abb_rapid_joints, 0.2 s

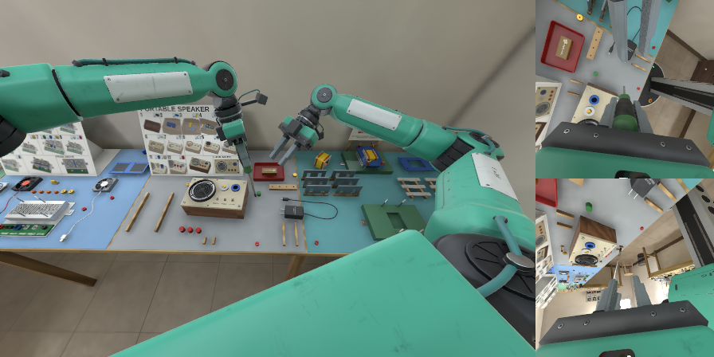R joints 70 61 -65 108 130 -76 -68, 495 -196 243, -26 75 -61, -94 -33 -1, 30. L joints 107 7 -102 85 127 -79 -26, 512 -101 256, -30 -14 -94, -95 15 28, 29. Torso joints 626. Base. Head -20 49. Camera 129 -29 612, 62 -23 -75, -34 -94 0
T_ROB_R: MoveAbsJ [69.5,61.0,-65.5,108.1,129.8,-76.3,-67.6], vmax, fine, tool0;
T_ROB_R: g_MoveTo 29.6;
T_ROB_L: MoveAbsJ [107.2,7.1,-101.8,84.7,127.1,-79.4,-26.0], vmax, fine, tool0;
T_ROB_L: g_MoveTo 28.8;
Set_torso [625.6];
Set_base [0.0,0.0,0.0];
Set_head [-20.1,48.7];

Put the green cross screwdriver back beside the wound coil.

T_ROB_L: MoveAbsJ [108.2,10.6,-102.9,90.3,128.2,-70.5,-9.9], vmax, fine, tool0;
T_ROB_L: g_MoveTo 0.0;
Set_base [0.1,0.0,0.0];
Set_head [-20.2,48.7];
